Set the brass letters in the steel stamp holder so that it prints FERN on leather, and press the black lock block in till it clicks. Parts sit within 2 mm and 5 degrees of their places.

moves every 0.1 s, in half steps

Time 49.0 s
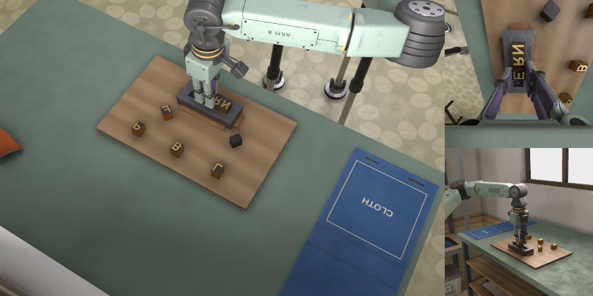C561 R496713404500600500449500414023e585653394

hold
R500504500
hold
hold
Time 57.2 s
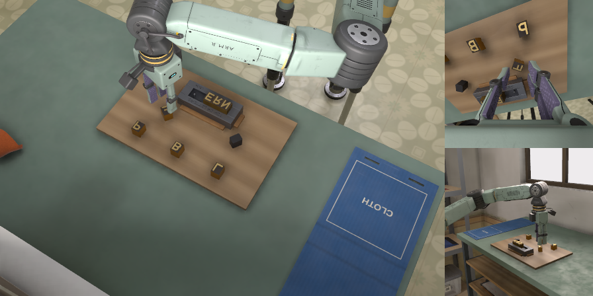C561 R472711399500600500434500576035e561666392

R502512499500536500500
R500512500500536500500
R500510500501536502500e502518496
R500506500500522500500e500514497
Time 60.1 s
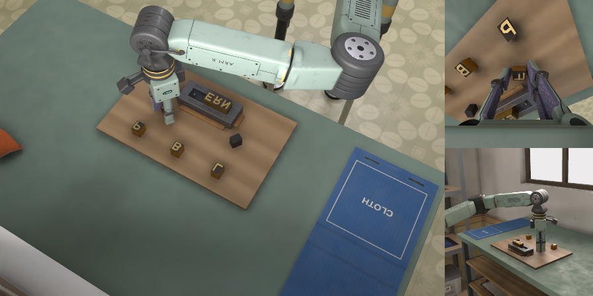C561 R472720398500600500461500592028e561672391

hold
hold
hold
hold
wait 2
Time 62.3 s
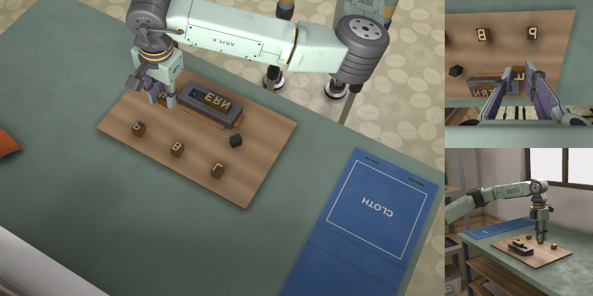C561 R472707398500600500413500550023e561663392

R511488504500460500500
R512490506500462500500e512498499
R515492506500462500500e512498499
R518498506502462499500e517494499
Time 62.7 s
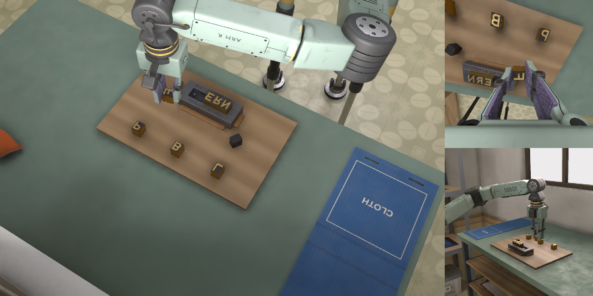C561 R475706400500600500403500524023e563661392

R519498508502460499500
R517500509500462500500
R517500509500462500500
R519498508500462500500
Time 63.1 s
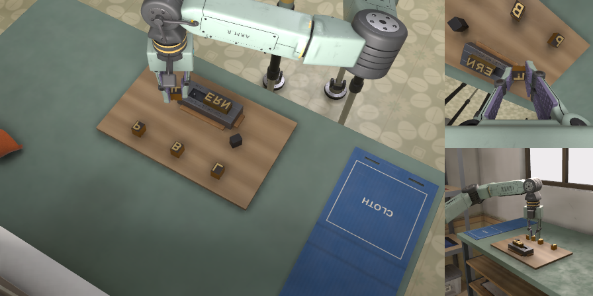C561 R479706401500600500400500496023e567659392

R519498508502462499500
R519498508502460499500
R516500508500460500500
R516498508500462500500
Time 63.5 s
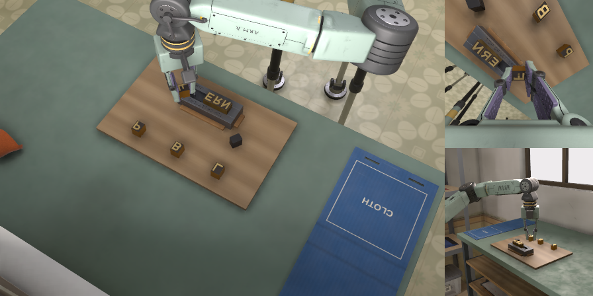C561 R482706403500600500405500468023e571657393

R516498508500462500500
R516498508500462500500
R516500508500462500500e516494500
R516500508500462500500
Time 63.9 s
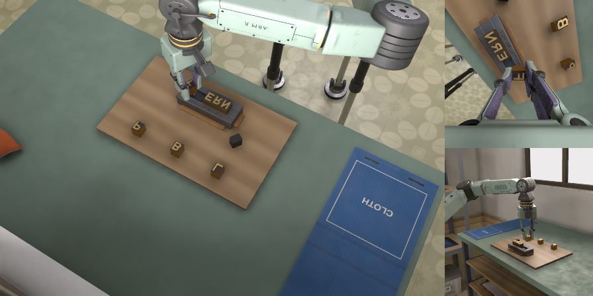C561 R486705404500600500418500443023e575654393

R516500508502462499500
R516500508502462499500
R516502508500462500500
R516504508500462500500
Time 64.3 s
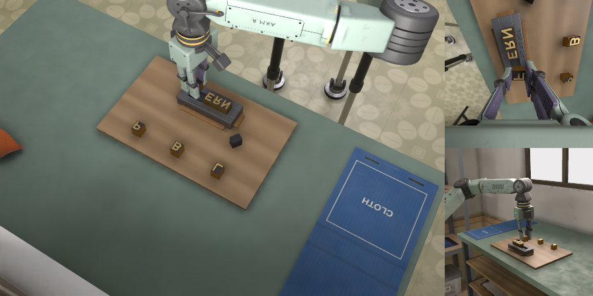C561 R489706406500600500437500422023e578652394

R512506506500466500500
R508510504500476500500
R504514502500488500500
R500514500500496500500
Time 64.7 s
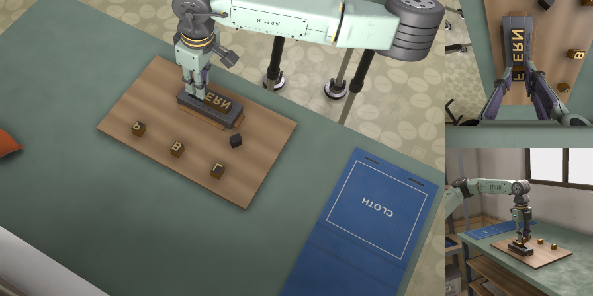C561 R491708407500600500449500414023e580650395

R500512500
R501510502
R501510502
R500508500
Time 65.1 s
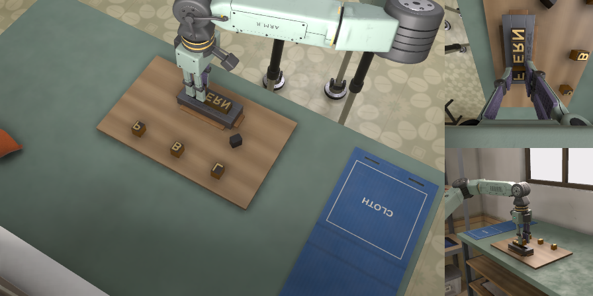C561 R491711407500600500449500414023e580651394

R500504500
R500502500
hold
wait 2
R502500499
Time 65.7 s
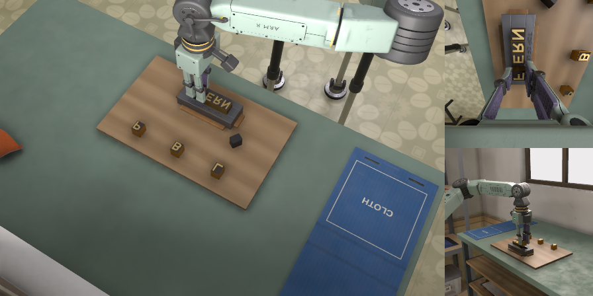C561 R491711407500600500449500414023e580652394

R503504498
R505506496
R505508496
R503508498
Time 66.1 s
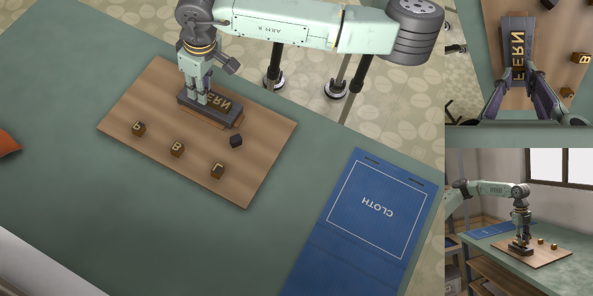C561 R492713406500600500449500414023e581652394

R503506498
hold
R501500502
hold
R501500502
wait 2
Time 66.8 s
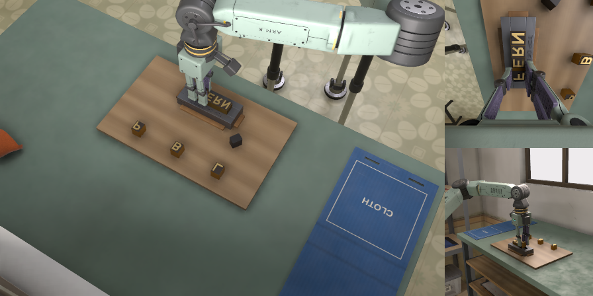C561 R492713406500600500449500414023e581652394

hold
hold
hold
R501500502
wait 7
R502500499
hold
R500502500
R500504500
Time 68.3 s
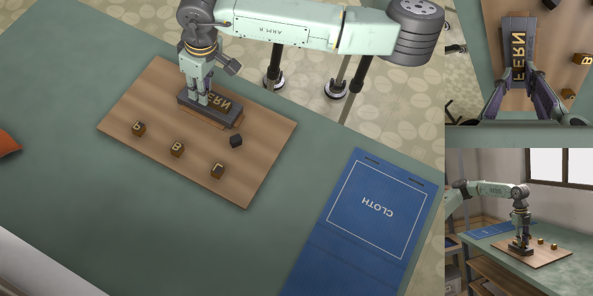C561 R492713406500600500449500414023e582652394

R500506500
R500506500
Re500508497
R501504502
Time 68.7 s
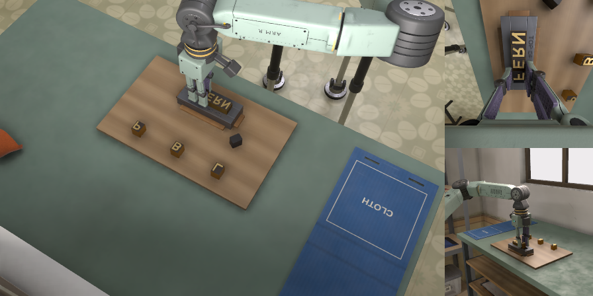C561 R492715406500600500449500414023e581653393

R501504502
R500504500
R500506500
hold
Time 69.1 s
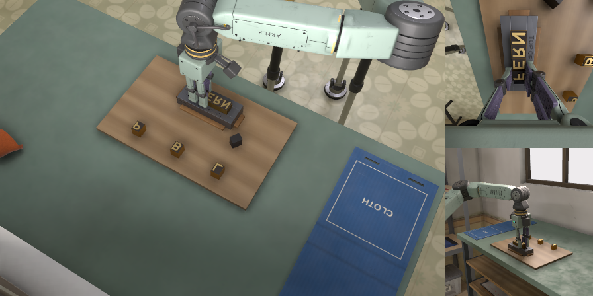C561 R492716407500600500449500414023e581654393

R501504502
hold
R500500500
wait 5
R500500500500500500515
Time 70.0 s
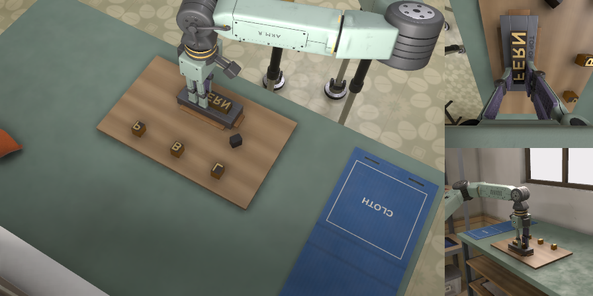C561 R492716407500600500449500414023e581654393

R500500500500500500512
hold
hold
hold
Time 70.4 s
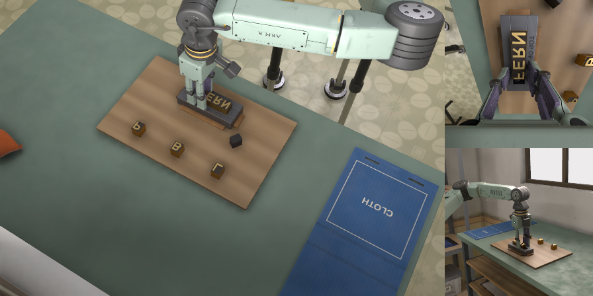C561 R492716407500600500449500414035e581654393

R500498500
R500492500
R500486500
R501480502
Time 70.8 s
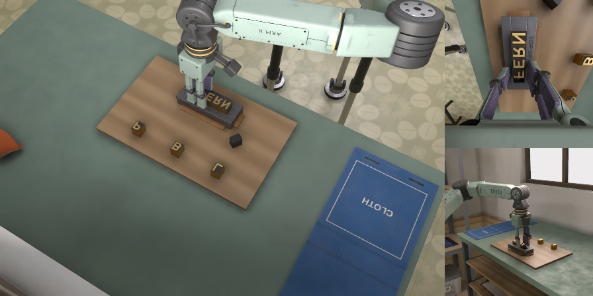C561 R492714407500600500449500414035e581653393

R501476502
R500472500
R500480500
R500492500
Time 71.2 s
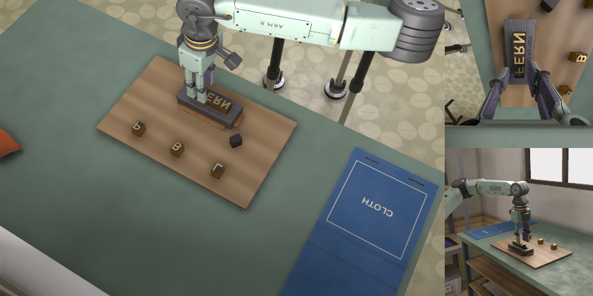C561 R492709407500600500449500414035e582651394

hold
hold
R507496489500508500500
R514494476500518500500
R523494464500522500500
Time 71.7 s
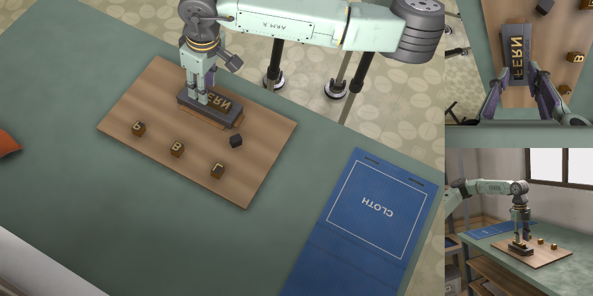C561 R494709404500600500444500417035e583652394

R526498462500524500500
R531500458500524500500
R534502456500522500500
R536502452500522500500
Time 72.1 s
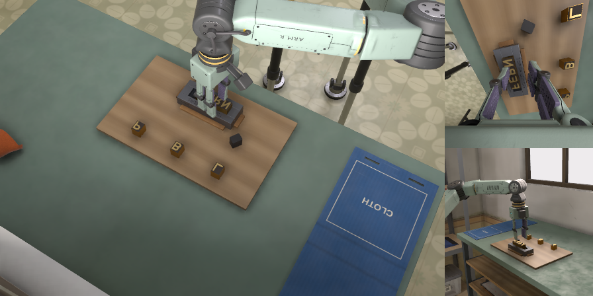C561 R500708396500600500431500428035e590654394

R536502449500522500500
R536500449500522500500
R534502450499524498500
R531508458499524498500
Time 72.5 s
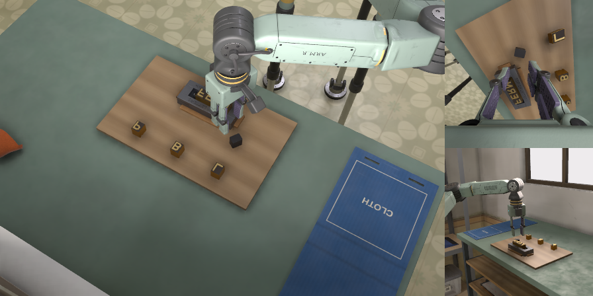C561 R507709385500600500420500440035e597657394

R526516465500522500500
R517524479500522500500e513530494
R505528493500522500500e505528493
R500522500
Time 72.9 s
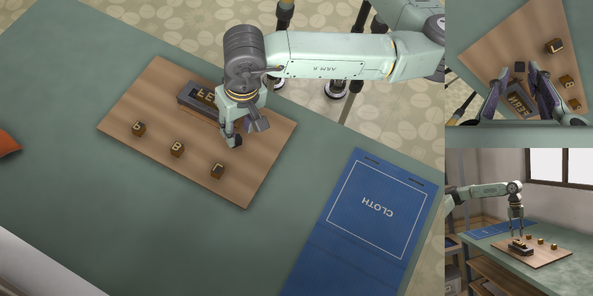C561 R511713380500600501411500454035e600663393

hold
R501500502
hold
hold
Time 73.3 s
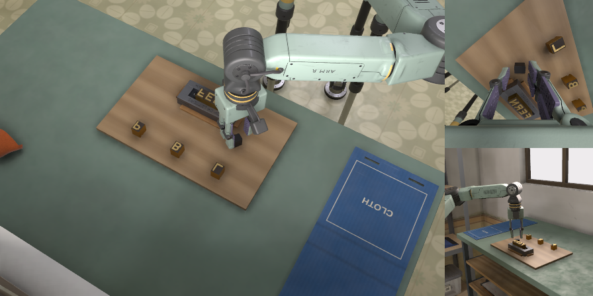C561 R511714381500600500410500456035e600663393

hold
R498502501
R494506502
R494508502500502500500
R497510500
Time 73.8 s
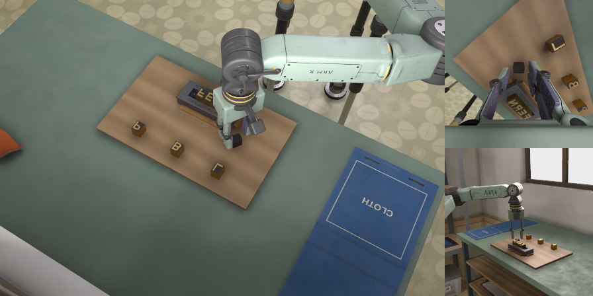C561 R510715381500600500410500456035e599663393

R500512500
R500512500
R502512499
R502510499
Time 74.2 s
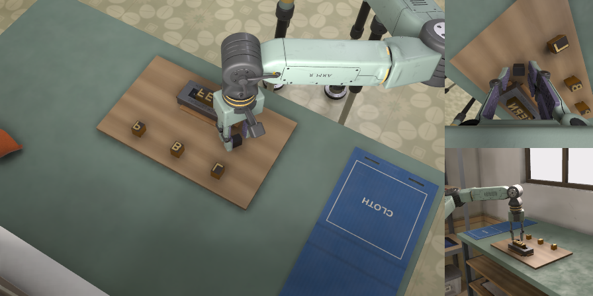C561 R510718381500600500410500456035e599665392

R500510500
R497510500
R499512498
R500510500
